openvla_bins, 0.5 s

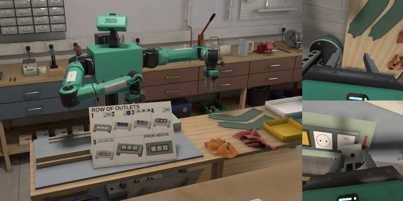R -91 66 1912, -1 93 38, -80 22 -56, 54. L 373 -84 2083, -1 93 38, 33 36 -87, 64. Base. Camera 942, 0 -92 -39

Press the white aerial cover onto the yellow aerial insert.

227 116 150 128 172 146 99 128 128 128 128 128 128 148 128 128 128
